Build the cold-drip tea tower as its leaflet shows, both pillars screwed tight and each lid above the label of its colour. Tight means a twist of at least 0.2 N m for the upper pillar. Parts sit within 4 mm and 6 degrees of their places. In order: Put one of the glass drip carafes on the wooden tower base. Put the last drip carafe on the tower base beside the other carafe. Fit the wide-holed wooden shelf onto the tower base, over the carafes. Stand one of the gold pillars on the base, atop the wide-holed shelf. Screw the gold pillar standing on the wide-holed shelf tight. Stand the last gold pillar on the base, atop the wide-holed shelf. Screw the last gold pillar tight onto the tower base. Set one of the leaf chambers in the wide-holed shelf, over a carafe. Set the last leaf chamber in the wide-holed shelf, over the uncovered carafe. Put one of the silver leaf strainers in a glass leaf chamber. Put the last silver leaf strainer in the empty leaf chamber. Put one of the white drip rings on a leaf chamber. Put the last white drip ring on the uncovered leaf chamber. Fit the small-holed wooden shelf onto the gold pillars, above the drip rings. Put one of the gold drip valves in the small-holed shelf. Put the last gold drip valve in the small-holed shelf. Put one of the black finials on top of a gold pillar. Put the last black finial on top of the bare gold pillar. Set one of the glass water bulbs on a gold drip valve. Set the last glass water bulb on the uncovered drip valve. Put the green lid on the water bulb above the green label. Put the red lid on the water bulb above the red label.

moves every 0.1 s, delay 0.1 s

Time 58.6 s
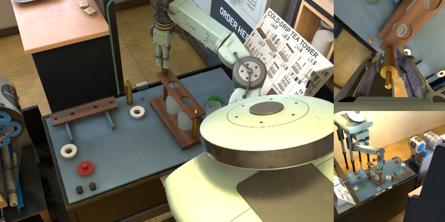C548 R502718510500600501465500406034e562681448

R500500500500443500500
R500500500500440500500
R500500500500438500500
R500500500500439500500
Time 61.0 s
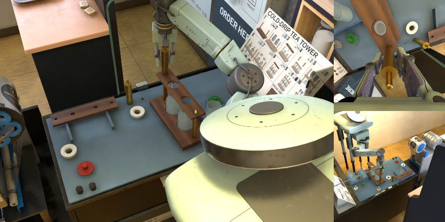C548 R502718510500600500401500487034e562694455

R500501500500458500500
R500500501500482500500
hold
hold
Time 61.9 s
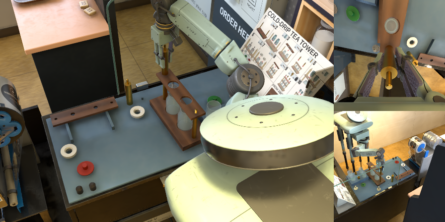C548 R502718510500600500418500442025e563695455

hold
hold
hold
R499500500500502500500
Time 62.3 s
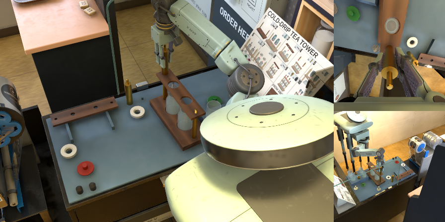C548 R502718510500600500418500442025e562695455

R499500500500520500500
R499500500500543500500
R500500500500558500500
R500500500500561500500
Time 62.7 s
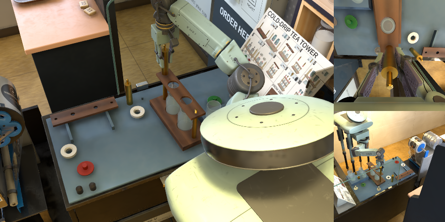C548 R502718510500600501405500468025e563693455

R500500500500561500500
R500500500500561500500
R500500500500562500500
R500500500500561500500
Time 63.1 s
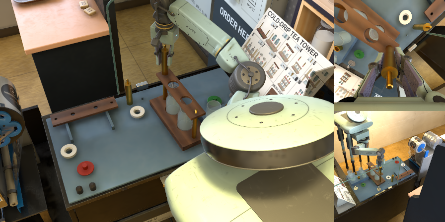C548 R502718510500600501415500553025e563690453

R500500500500561500500e499487493
R500500500500561500500
R500500500500560500500
R501500500500562500500e500495497
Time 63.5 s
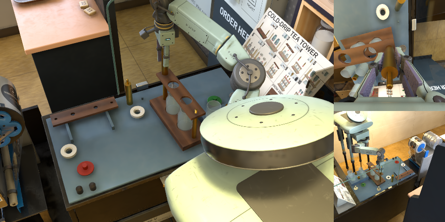C548 R501718510501600500486500599025e562685450

R501500499500561500500e501499499
R501500499500562500500e501500500
R501500499500561501500e502501501
R500500499500562501500
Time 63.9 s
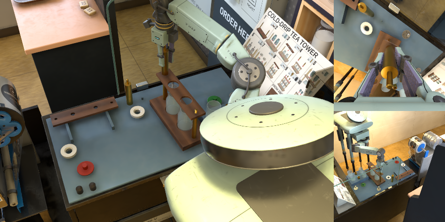C548 R501718511500600500567500574025e562684450

R500500499499561500500e501502500
R500500499499560501500
R500500499499561501500e502504501
R500500499500561501500
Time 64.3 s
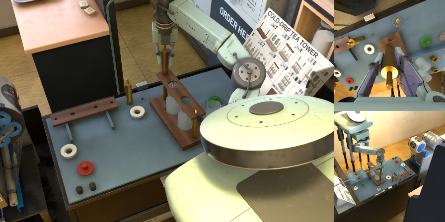C548 R502718511500600500600500495025e562683449

R500500499500561501500e502502501
R500500499500562501500e503503501
R500500499500561501500
R500500499500562501500e502501500
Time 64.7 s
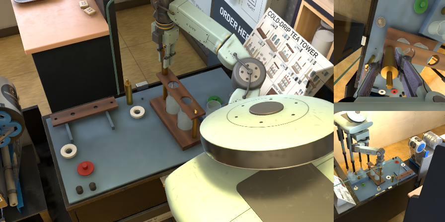C548 R502718511500600500560500420025e562684450

R499500499500562501500
R499500499500560501500
R499500499500541500500
R499500499500518500500
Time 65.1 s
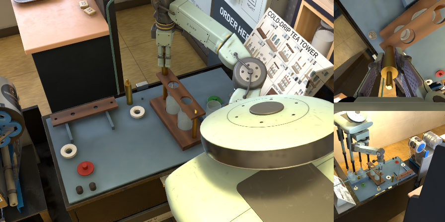C548 R502718511499600500477500403025e563682448

hold
hold
R499500500500499500515
R499500500500499500509
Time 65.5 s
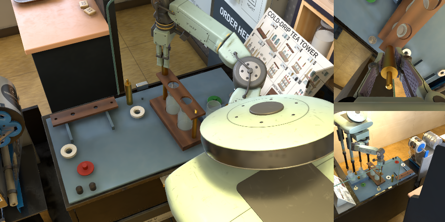C548 R502718510500600500461500408025e562681448

hold
hold
R501500500500498500500
R500500500500480500500
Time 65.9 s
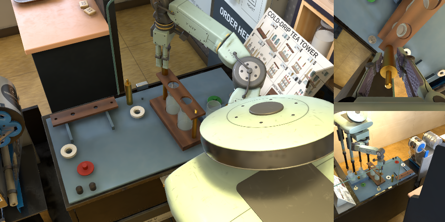C548 R501718510500600500462500408034e562681448

R500500500500457500500
R500500500500443500500
R500500500500440500500
R500500500500439500500e501514508
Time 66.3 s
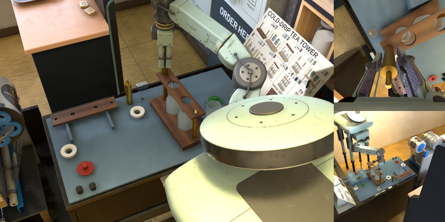C548 R502718510499600500512500401034e563684449

R500501500500438500500
R500501500501438500500
R500500500501439500500
R500500500500438500500
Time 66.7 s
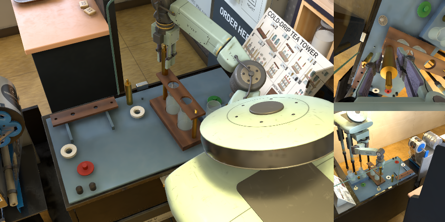C548 R502718510499600500583500445034e563689452

R500500500500439499500
R499500500500440500500
R500500499500439500500
R500500500500439500500
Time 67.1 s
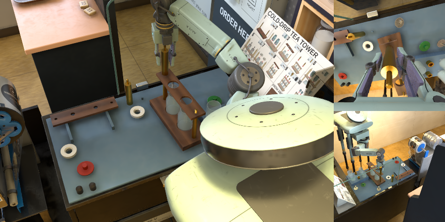C548 R502718510500600499595500530034e562693454

R500500500500438500500e500499499
R500500500500438500500
R501500500501439500500
R500501500500438500500e500498499
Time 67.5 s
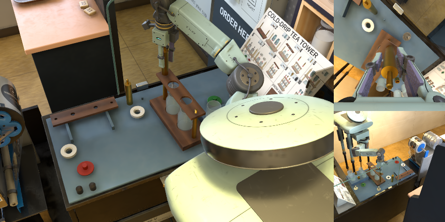C548 R502718510500600499539501592034e562694455

R500500500500439499500
R500499500501438500500
R500500500500438500500e501502501
R501501501500439500500e501496498
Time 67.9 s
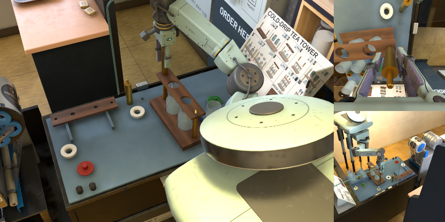C548 R501718510500600500453500588034e562694455

R500499500500438500500
R500500500500439500500
R499500500500438500500e501500500
R500501500501439500500e503496498
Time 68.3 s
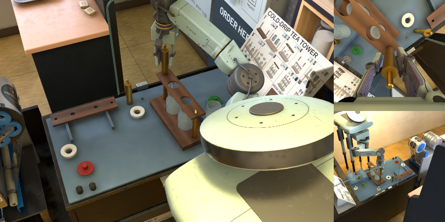C548 R502718510500600500402500520034e562695455

R500499499501441500500
R500500500500458500500
R500500501500481500500
hold
